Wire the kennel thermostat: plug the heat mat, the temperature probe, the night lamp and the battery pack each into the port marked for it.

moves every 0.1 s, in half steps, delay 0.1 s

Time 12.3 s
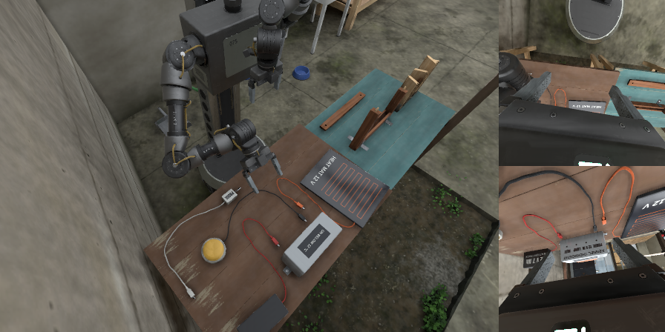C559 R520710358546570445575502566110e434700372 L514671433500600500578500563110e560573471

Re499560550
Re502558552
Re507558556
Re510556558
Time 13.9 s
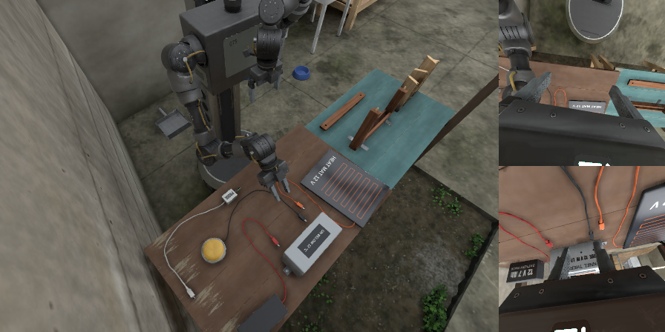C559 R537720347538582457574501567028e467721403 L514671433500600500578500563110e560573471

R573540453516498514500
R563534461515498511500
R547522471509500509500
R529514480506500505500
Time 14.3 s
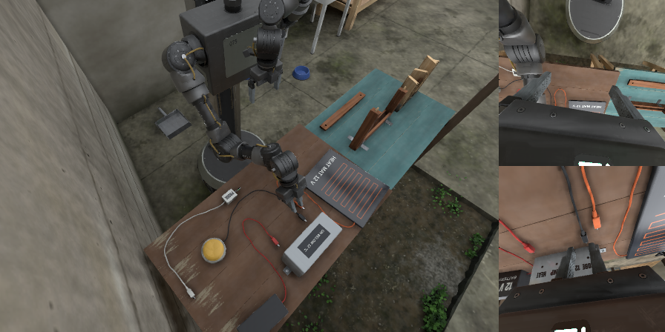C559 R550728339531589466573500568026e482712402 L514671433500600500578500563110e560573471

R513504491
hold
R500498500
hold
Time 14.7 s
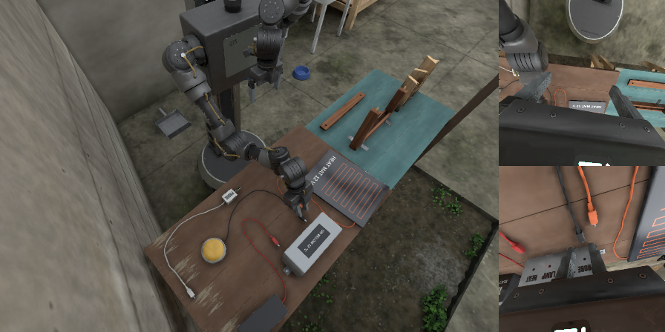C559 R553729337529590468573500568026e484710401 L514671433500600500578500563110e560573471

hold
R504510497500498500500
R506520492
R509538491500496500500
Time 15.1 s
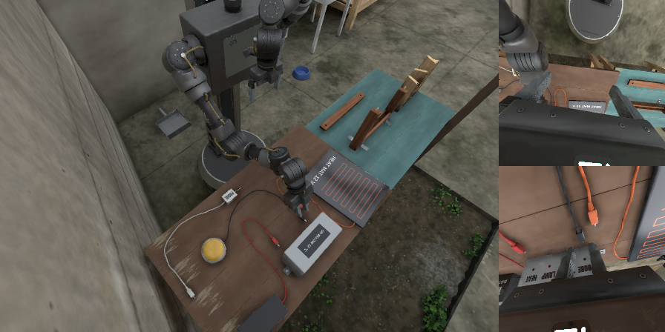C559 R553730337530590468573500569026e485710402 L514671433500600500578500563110e560573471

R508546488500496500500
R505546494500496500500
R504536497
R500520500
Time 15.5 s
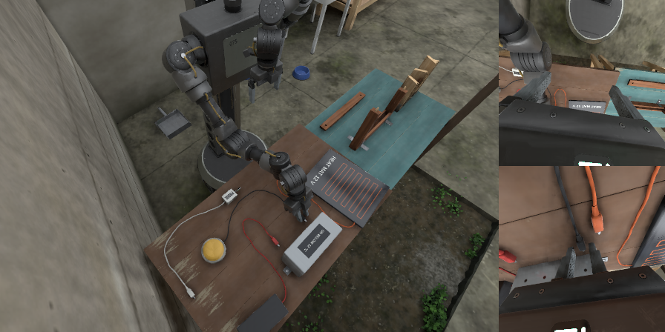C559 R555738335530590469571500570026e486711404 L514671433500600500578500563110e560573471

R500508500
hold
R500500500498500499474
hold
R500500500500500500500
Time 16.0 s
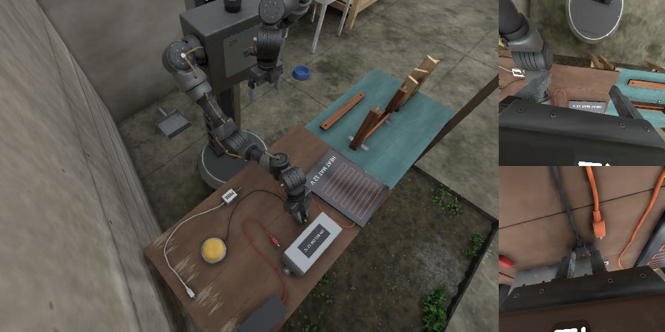C559 R555740335531590469571500570024e486712405 L514671433500600500578500563110e560573471

hold
hold
hold
R497484501
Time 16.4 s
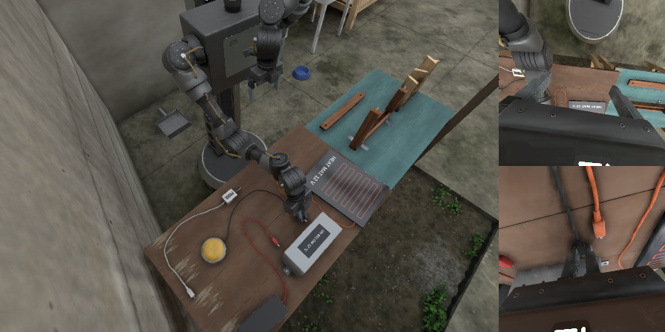C559 R555740335531590469571500570013e486711405 L514671433500600500578500563110e560573471

R493468501
R482454487
R470456470
R461470451
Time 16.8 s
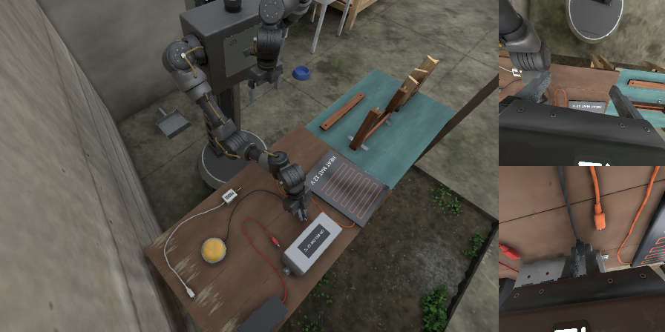C559 R552733333531590469571500570013e485710402 L514671434500600500578500563110e560573471

R457488442
R455498437
R458502438
R463500447
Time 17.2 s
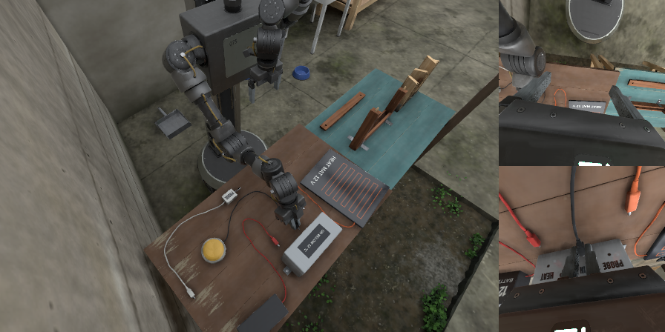C559 R544731321531590469571500570013e484707397 L514671433500600500578500563110e560573471

R470500460
R482500478
hold
hold
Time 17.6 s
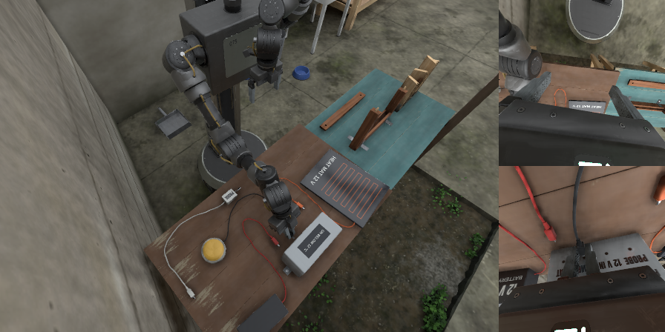C559 R540731316531590469571500570013e483706395 L514671433500600500578500563110e560573471

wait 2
R500500500
R502500496
R505500494
R508498493
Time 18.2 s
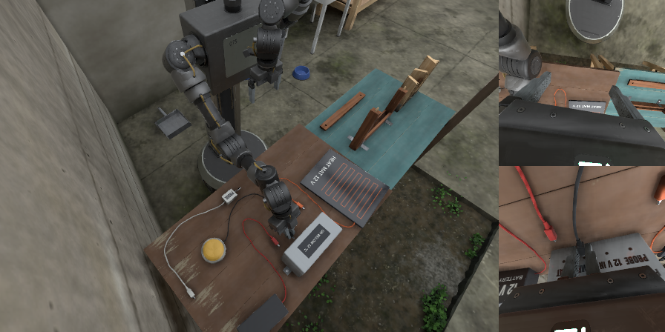C559 R540731316531590469571500570013e483705394 L514671433500600500578500563110e560573471

R507498494
R507498494
R507500494
R508500493
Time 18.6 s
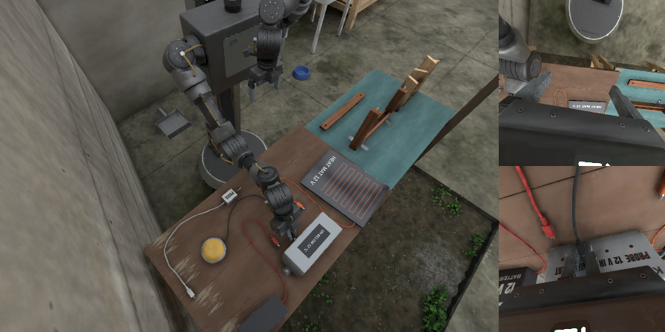C559 R541731314531590469571500570013e485704393 L514671433500600500578500563110e560573471

R509498491
R509498491
R510498489
R512498488
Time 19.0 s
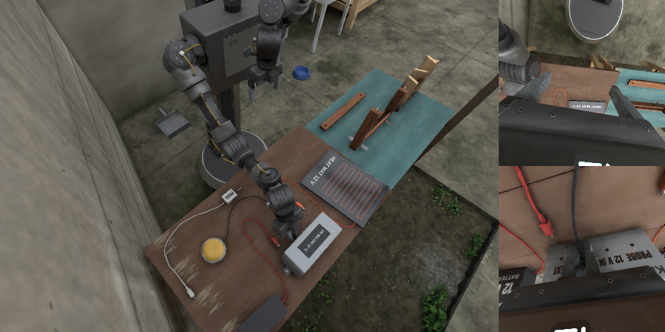C559 R542731313530590470571500570013e485702392 L514671434500600500578500563110e560573471

R513498486
R511498490
hold
hold
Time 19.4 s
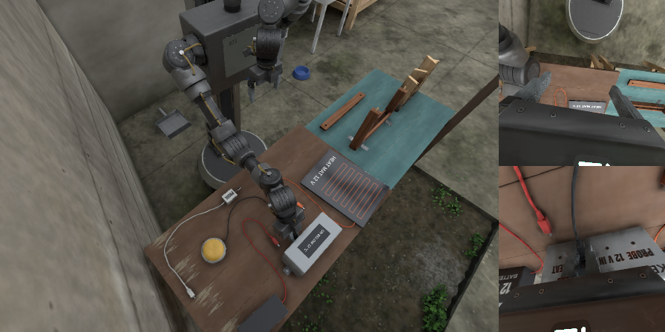C559 R543731313530591470571500570013e486701392 L514671434500600500578500563110e560573471

hold
R504498497
R500498500
R499498502
R498498504
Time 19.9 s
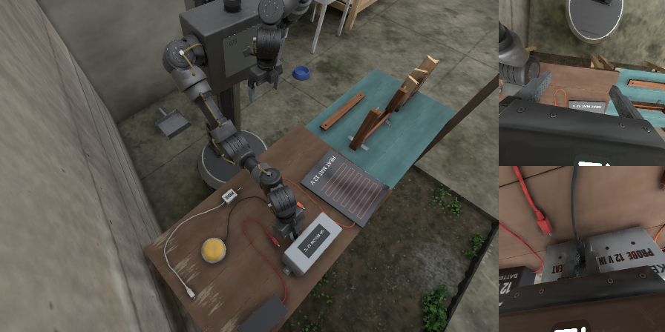C559 R543731313530590469571500570013e486702392 L514671433500600500578500563110e560573471

R496498503
hold
hold
R498498504500500500514
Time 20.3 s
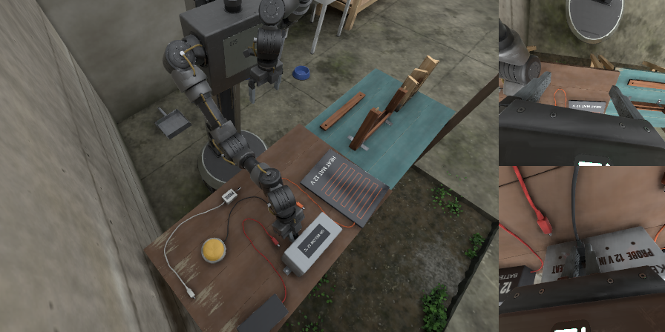C559 R543731313531590469571500570013e486702393 L514671433500600500578500563110e560573471

R498498504500500500513
hold
hold
R497498501
R496488503499500497500
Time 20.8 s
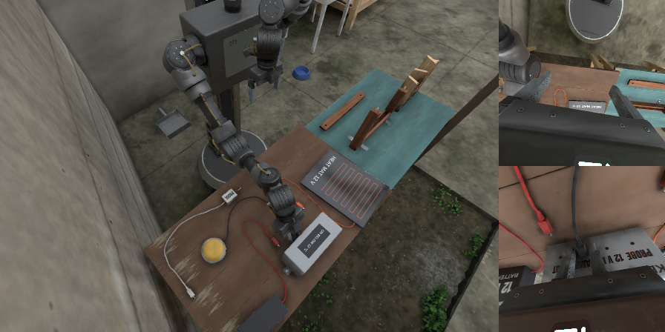C559 R543731313531590469571500570026e485703393 L514671434500600500578500563110e560573471

R490476507495500496500
R469464510493502492500
R447462508492506494500
R428484502494510495500
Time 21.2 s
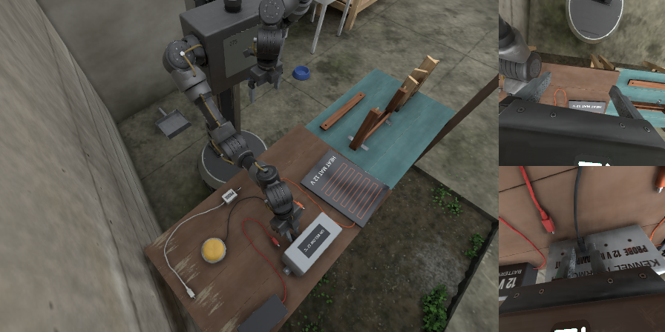C559 R539726314534588465572500570026e482707395 L514671433500600500578500563110e560573471

R427508495499510497500
R437524493500508500500
R459522494500506500500
R480516500
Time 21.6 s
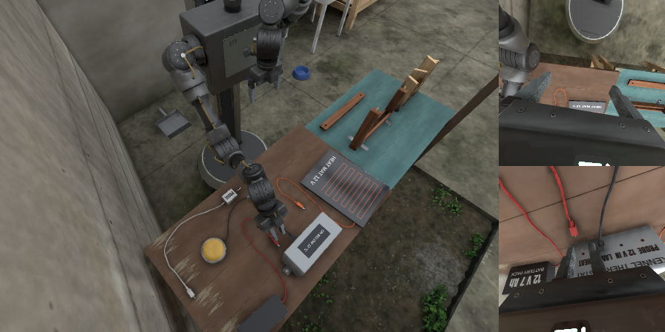C559 R527727313533586462576500565026e476713397 L514671433500600500578500563110e560573471

hold
hold
R500500500
hold
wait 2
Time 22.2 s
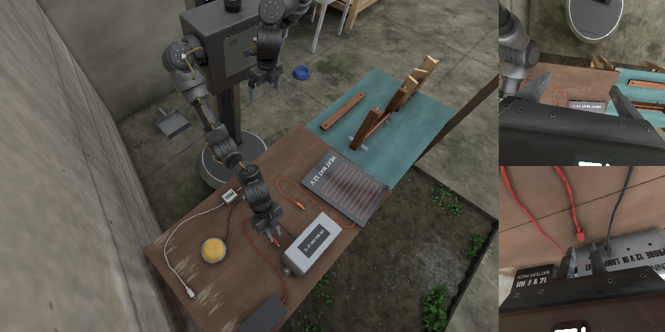C559 R525729313533586462576500565026e475713397 L514671433500600500578500563110e560573471

hold
hold
hold
R502500501
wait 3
R504508497
R505520494500502500500
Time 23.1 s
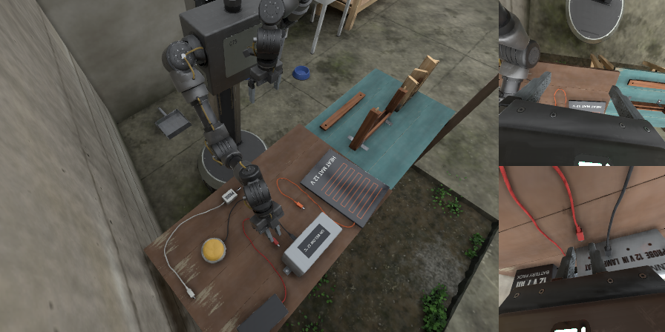C559 R525729313533586462576500565026e475713397 L514671433500600500578500563110e560573471

R509536491500504500500
R509546491500504500500
R508544493
R504534497500502500500
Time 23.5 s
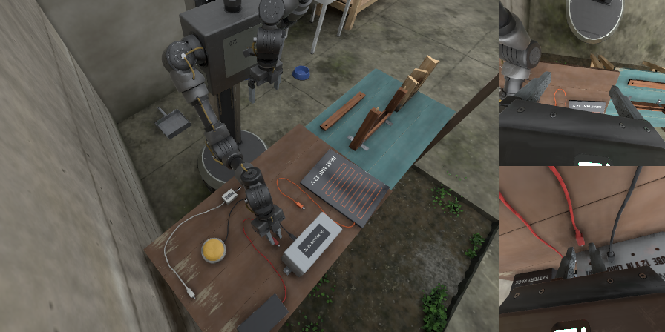C559 R527736312532586461578500563026e476713398 L514671433500600500578500563110e560573471

R500518500
hold
R500500500
R500500500500500500474
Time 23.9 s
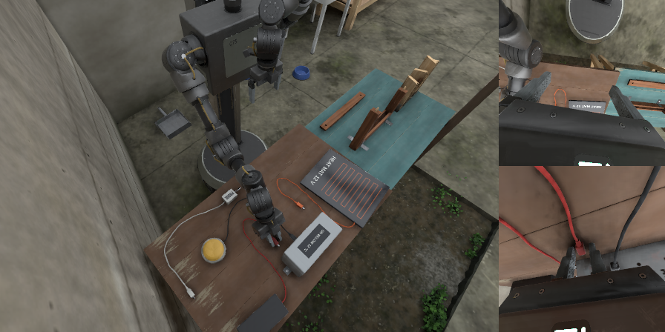C559 R527739311531586461578500563026e476714399 L514671433500600500578500563110e560573471

hold
hold
R500498500
hold
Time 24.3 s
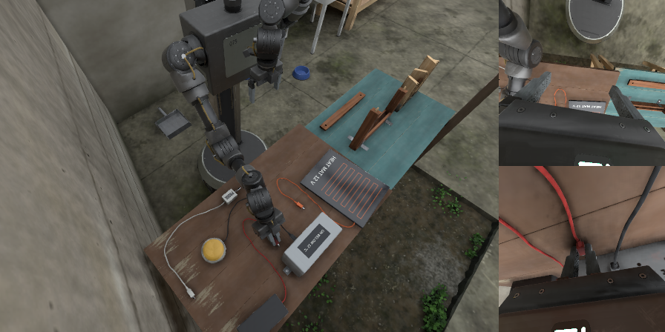C559 R527739311531587461578500563013e476714399 L514671433500600500578500563110e560573471

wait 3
R500480500
R502460501
R511430510500498500500
R525422523500496500500
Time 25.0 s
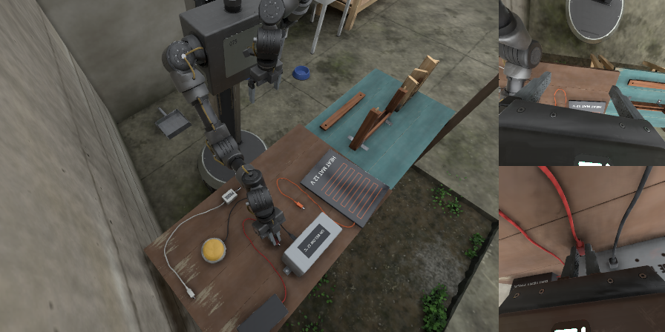C559 R527735311531586461578500562013e476712397 L514671433500600500578500563110e560573471

R553438547500490500500
R574474568500486500500
R581512571502486501500
R575532557500490500500
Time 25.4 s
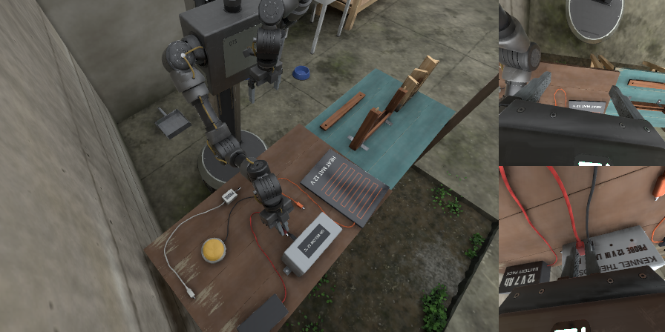C559 R537725321534586463574500567013e480712399 L514671433500600500578500563110e560573471

R555534524500494500500
R539526496
R520512485
hold
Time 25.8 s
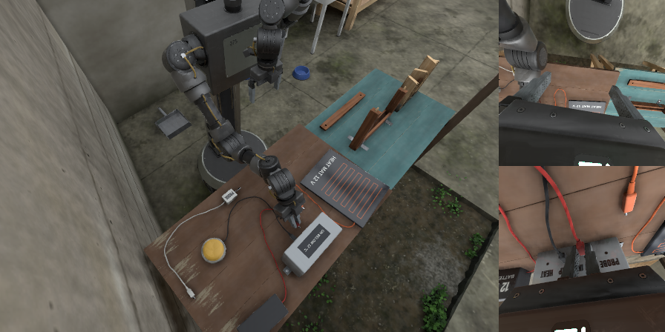C559 R547731325535587464571500570013e484710401 L514671433500600500578500563110e560573471

hold
hold
hold
hold
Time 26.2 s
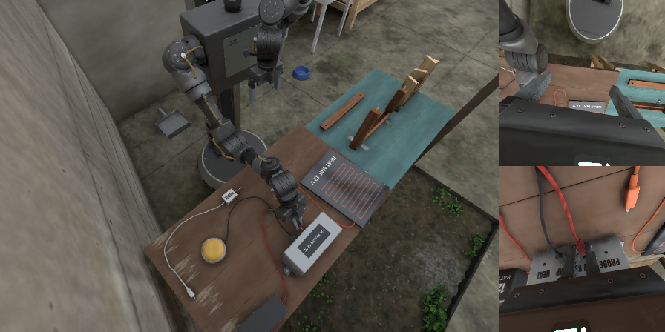C559 R548731324535587464571500570013e484710401 L514671433500600500578500563110e560573471

hold
R498500499
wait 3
R501500498
R504498497
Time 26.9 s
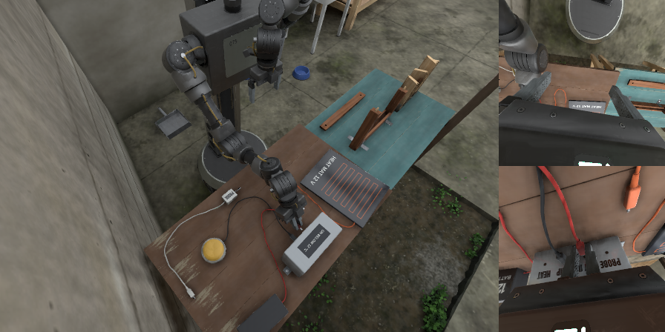C559 R548731324535587464571500570013e484710401 L514671433500600500578500563110e560573471

R505498494
R507498494
R508498493
R510498493
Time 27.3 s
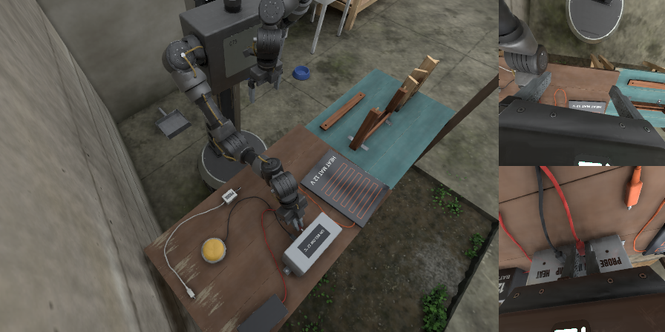C559 R549731323535587464571500570013e485709400 L514671433500600500578500563110e560573471

R508498493
R508500493
R508498493
R509498491
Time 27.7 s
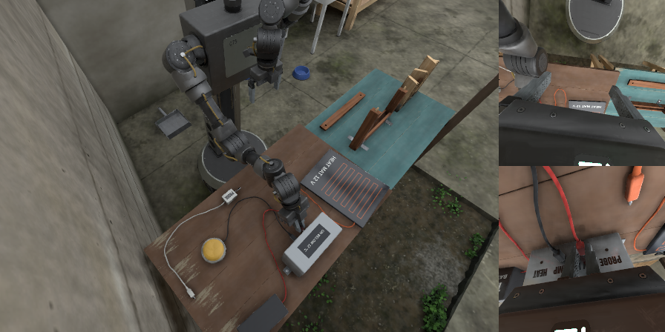C559 R550731322535587464571500570013e486707399 L514671434500600500578500563110e560573471

R510498489
R510498487
R512498488
R511498490
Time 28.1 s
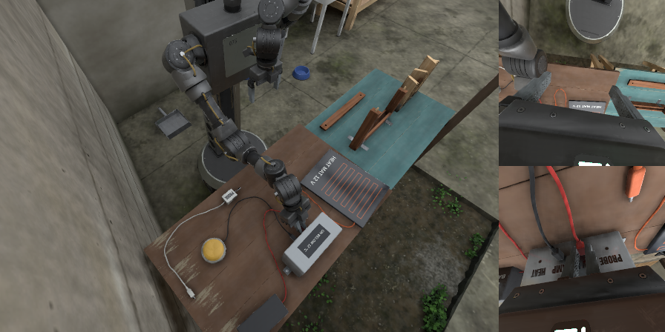C559 R551731321534587465571500570013e487706398 L514671434500600500578500563110e560573471

hold
hold
hold
R504498497
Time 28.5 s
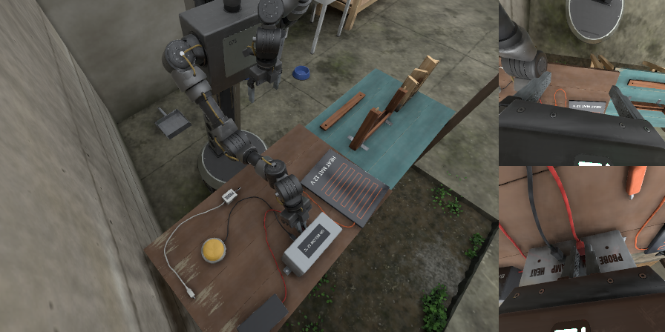C559 R551731321534587465571500570013e487705398 L514671434500600500578500563110e560573471

R500498500
R498498504499498497500
R498498504
R496498503
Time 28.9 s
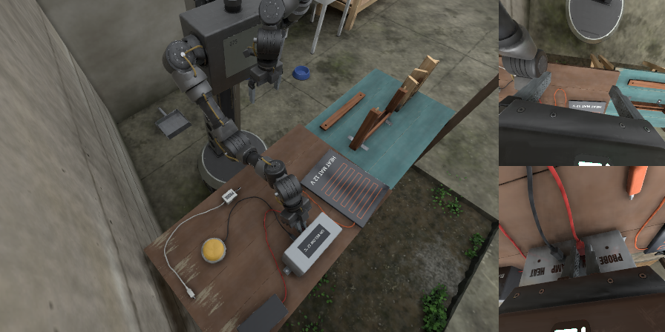C559 R551731321535587465571500571013e487707399 L514671433500600500578500563110e560573471

hold
hold
R499498502
hold
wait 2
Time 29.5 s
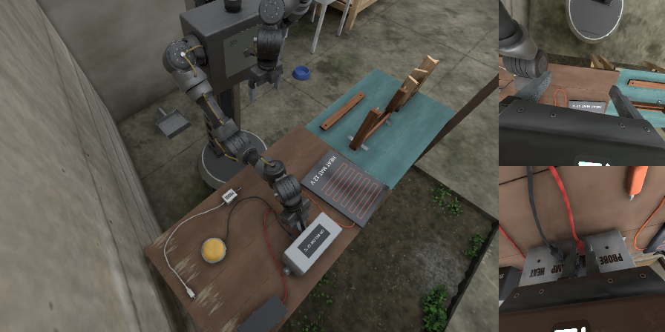C559 R551731321536587465571500571013e487706399 L514671433500600500578500563110e560573471

R499498502500500500515
R499498502500500500513
hold
hold
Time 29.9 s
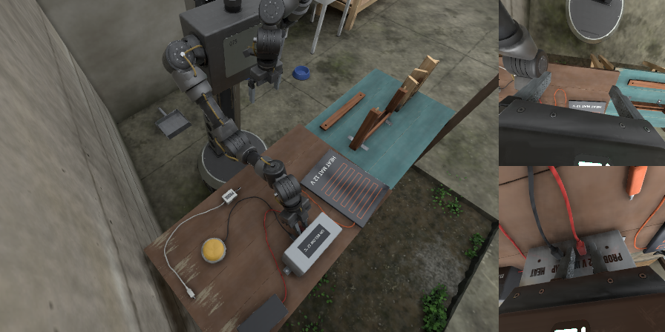C559 R551731321536587465571500571026e487706399 L514671433500600500578500563110e560573471

R497496501498500499500
R492486507496500498500
R491472520494500495500
R492462540493500492500
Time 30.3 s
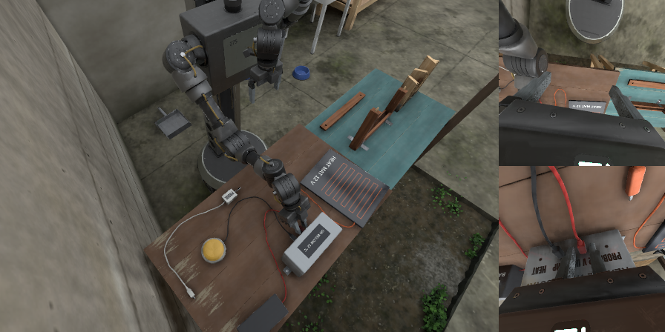C559 R550729322537585463571500571026e485708400 L514671433500600500578500563110e560573471

R497466563493498492500
R502482585
R508500596498496499500
R511514594500496500500
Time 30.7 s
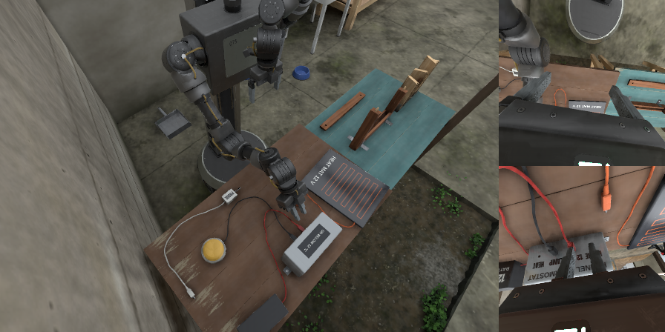C559 R550724337540583460570500572026e480716406 L514671433500600500578500563110e560573471

R511522580502494501500
R509524562
R505518540
hold
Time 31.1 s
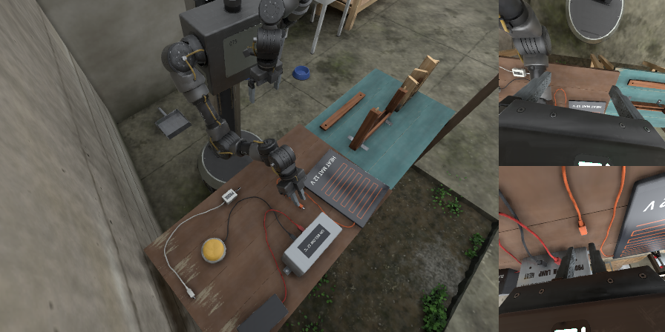C559 R551728349541583462568500573026e476721410 L514671433500600500578500563110e560573471

hold
R500500500
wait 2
R503510499500498500500
R506522496
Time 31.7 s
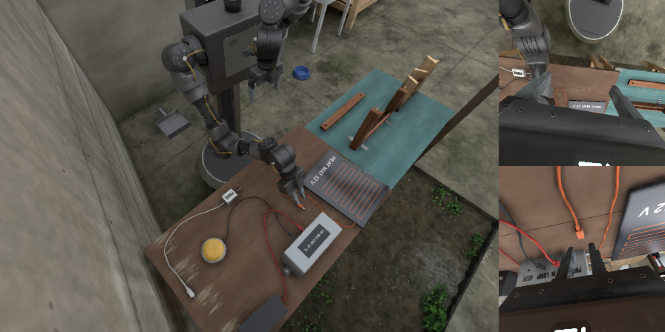C559 R552728350541583462568500573026e476721411 L514671433500600500578500563110e560573471

R510538493500496500500
R510544493
R507544494500496500500
R504534497
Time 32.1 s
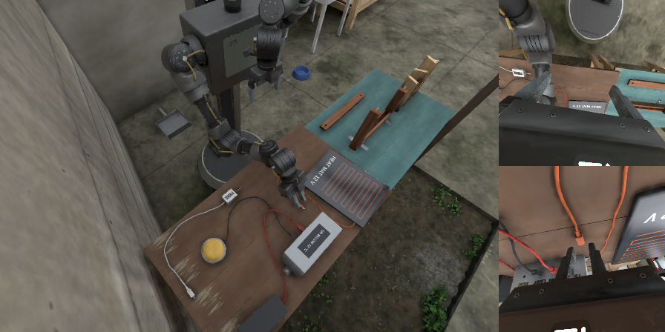C559 R553736349542583463566500575026e477722415 L514671433500600500578500563110e560573471

R500520500
hold
hold
R500498500500500500474
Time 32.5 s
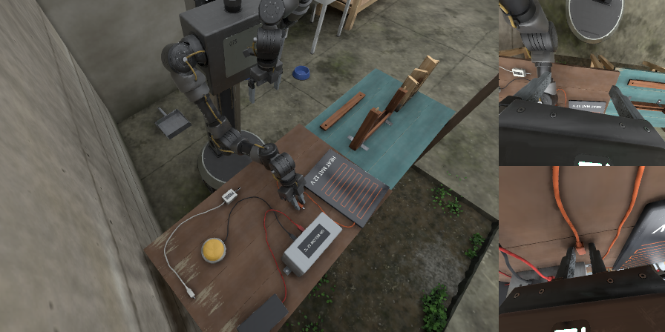C559 R553739348542583464566500575026e477723416 L514671433500600500578500563110e560573471

hold
hold
hold
hold
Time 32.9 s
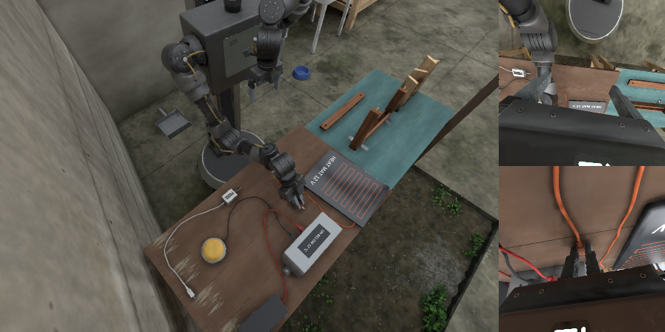C559 R553739348542583464566500575013e478723416 L514671433500600500578500563110e560573471

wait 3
R500482500
R499462497
R493434490498502499500
R483422479
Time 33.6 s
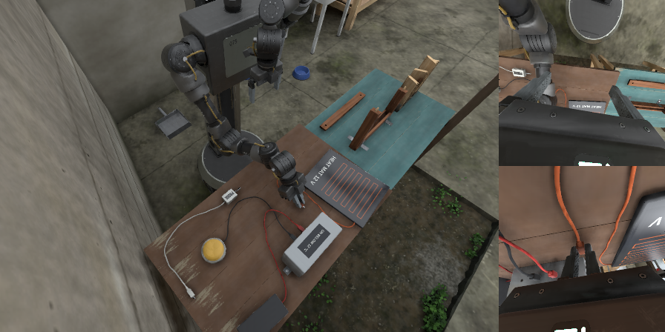C559 R553733348542583463566500575013e478721413 L514671433500600500578500563110e560573471

R462438449500504500500
R443468420
R431492401500506500500
R430498401500506500500
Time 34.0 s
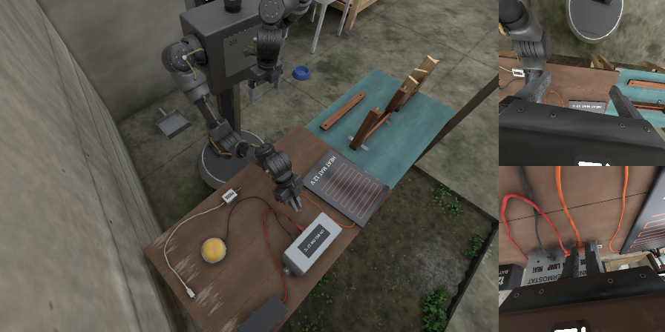C559 R544725335542583463567499574013e479718408 L514671433500600500578500563110e560573471

R429498398
R431502403500506500500
R443516414
R458532425499506502500
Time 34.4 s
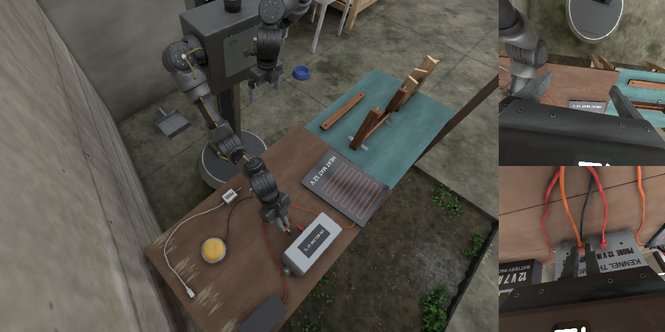C559 R532725316540583461570499571013e480713401 L514671433500600500578500563110e560573471

R488534446
R510524460
R516510481
R508504493498500499500
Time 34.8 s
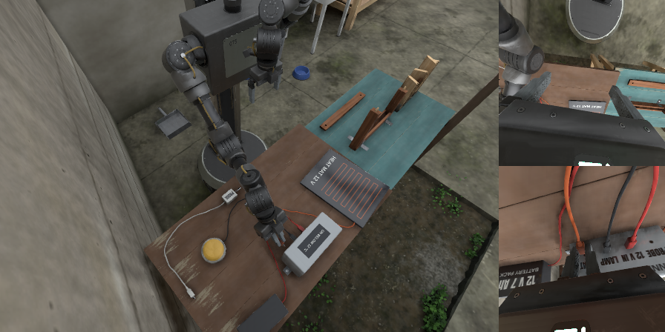C559 R531731308539583461571500570013e481710397 L514671433500600500578500563110e560573471

hold
hold
hold
hold
hold
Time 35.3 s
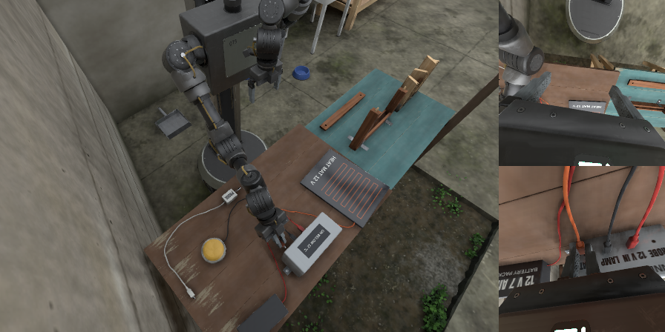C559 R531731308540583460571500570013e481710397 L514671433500600500578500563110e560573471

R504498502
hold
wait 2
R500500500
R504500497
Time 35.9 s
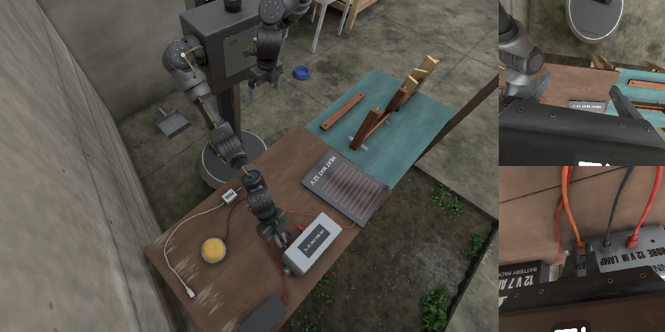C559 R532731308540583460571500570013e481710397 L514671433500600500578500563110e560573471

R507500494
R511500492
R509500491
R509498491
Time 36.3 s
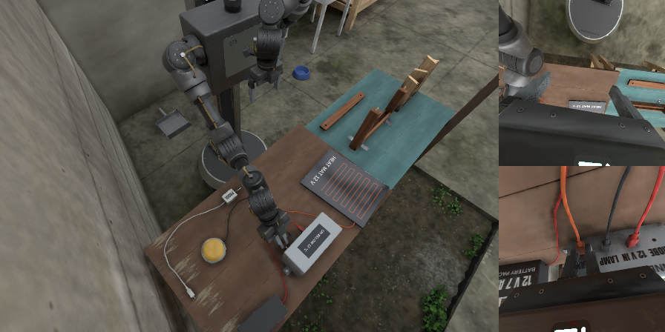C559 R533731306539583460571500570013e482708396 L514671433500600500578500563110e560573471

R511498492
R511498490
R514498489
R516500490
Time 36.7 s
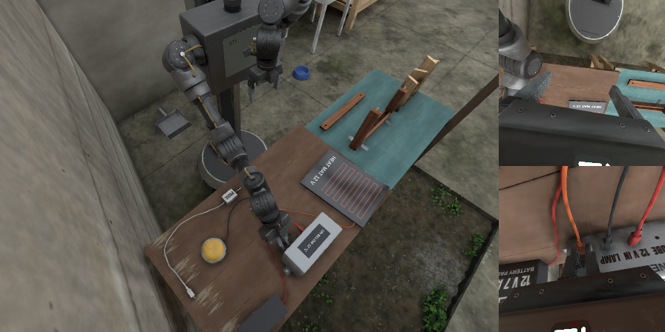C559 R534731305539583461571500570013e482706395 L514671434500600500578500563110e560573471

R517500488
hold
hold
hold
